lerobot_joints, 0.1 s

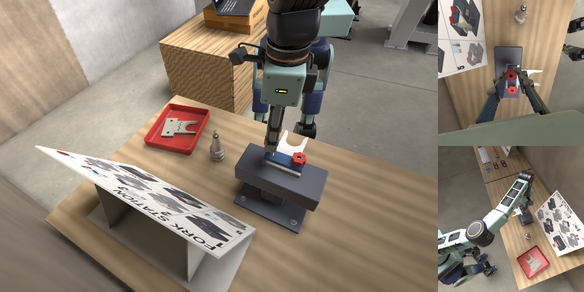R joints 40 75 82 58 107 -91 -66, 664 -124 215, 0 -1 -100, -99 10 0, 30. Torso joints 438. Camera 1001 -170 579, -63 -13 -76, -13 99 -7
{"j1.pos": 39.8, "j2.pos": 75.1, "j3.pos": 81.6, "j4.pos": 58.5, "j5.pos": 106.6, "j6.pos": -90.8, "j7.pos": -66.2, "grip.pos": 22, "t1.pos": 437.5}

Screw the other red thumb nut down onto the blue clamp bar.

{"j1.pos": 40.0, "j2.pos": 76.3, "j3.pos": 82.7, "j4.pos": 59.9, "j5.pos": 105.3, "j6.pos": -90.9, "j7.pos": -69.1, "grip.pos": 16, "t1.pos": 437.6}
